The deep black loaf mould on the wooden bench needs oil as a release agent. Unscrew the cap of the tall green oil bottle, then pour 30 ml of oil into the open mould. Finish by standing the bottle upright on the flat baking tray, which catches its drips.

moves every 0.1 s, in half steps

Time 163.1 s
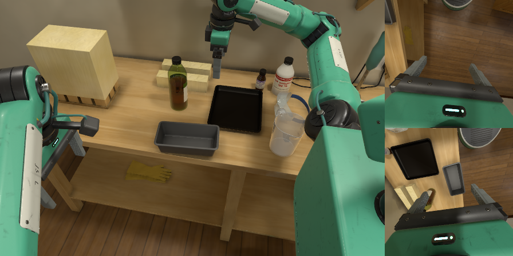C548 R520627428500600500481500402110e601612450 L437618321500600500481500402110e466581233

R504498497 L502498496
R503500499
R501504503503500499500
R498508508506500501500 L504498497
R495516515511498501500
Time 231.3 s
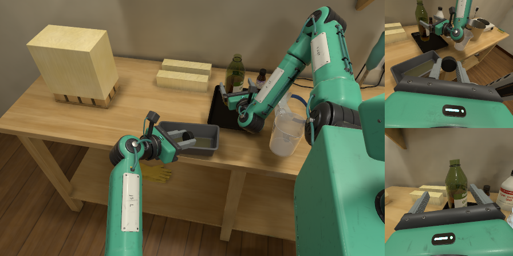C548 R541674468482498598598493518100e603607449 L497662384571541557563500422036e472655262

R464484487506480487500
R460486486509480486494
R459486483509480486500
R456486481509478486493
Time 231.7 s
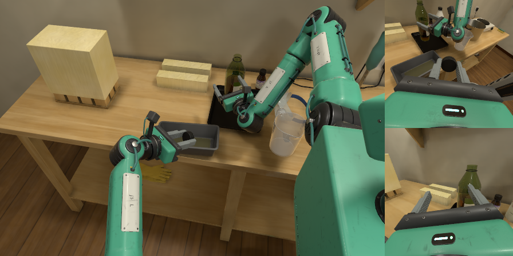C548 R531672465467495594593481532087e602607449 L497662384571541557563500422036e472655262

R455486479510476487500
R456486477511476485493
R454486476513476486500
R453486473515474487494
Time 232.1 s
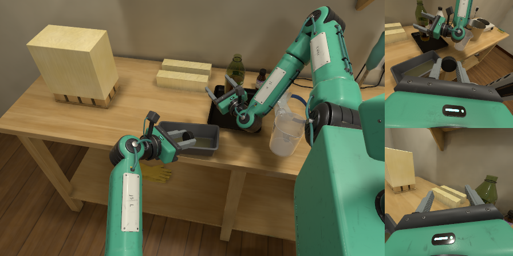C548 R522669461452492587585470544080e602607449 L497662384571541557563500422036e472655262

R455488470516472485500
R456488468516472485495
R455488465517474488500
R456490461519474489496
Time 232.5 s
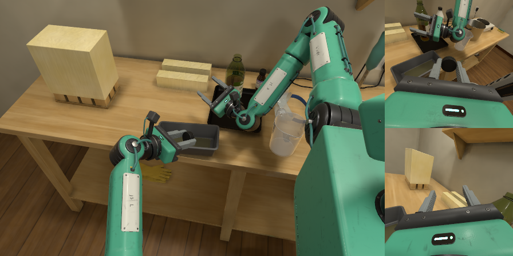C548 R510667453432487573569454556065e602608450 L497662384571541557563500422036e472655262

R460490459520472490500
R461490457520472490500
R464490454522472491500
R467492453521472492500
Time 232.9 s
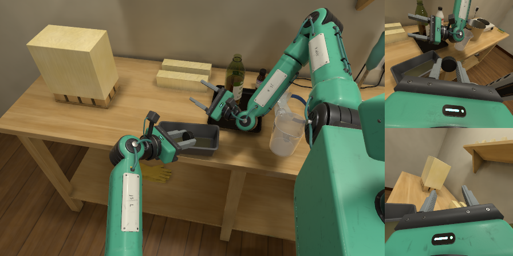C548 R501666444418482554552439560065e601609450 L497662384571541557563500422036e472655262

R468492451520472494500
R471492449522472495500
R476494449524472496500
R480494448523472498500
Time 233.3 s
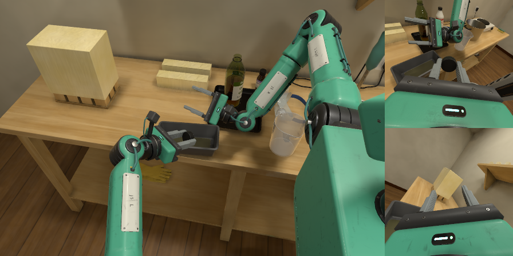C548 R495665433408478532537427558065e601610450 L497662384571541557563500422036e472655262

R483494448522472500500
R486494447523474502500
R490496447523474502500
R495496446523474502500
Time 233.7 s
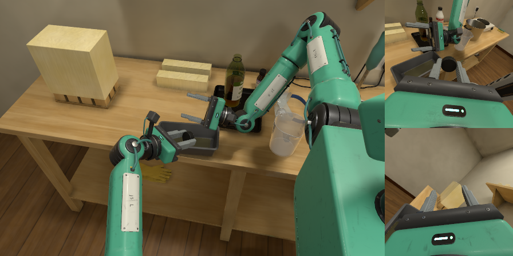C548 R491664422404474508527418550065e600612450 L497662384571541557563500422036e472655262

R498496448522476506500
R500498449519476507500
R504498449519476507500
R506496450519478507500
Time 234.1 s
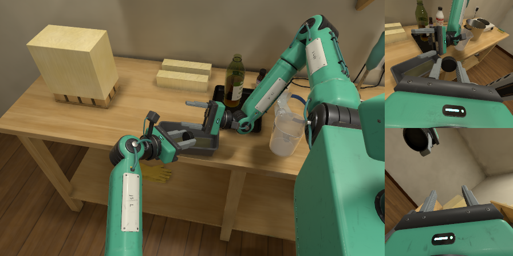C548 R492664411406469487523412542065e600614450 L497662384571541557563500422036e472655262

R508498451518478509500
R511498454518478509500
R514498458517480510500
R515498459515480511500
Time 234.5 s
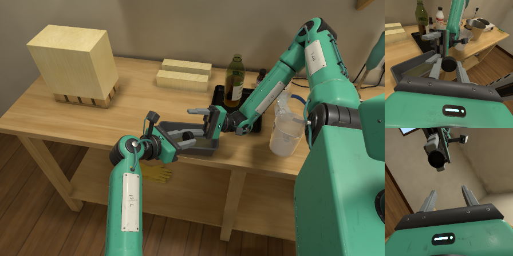C548 R493664403411466470523409534065e600617450 L497662384571541557563500422036e472655262

R517498459513482510500
R518498462513482510500
R516500466513484510500
R517500468511484510500
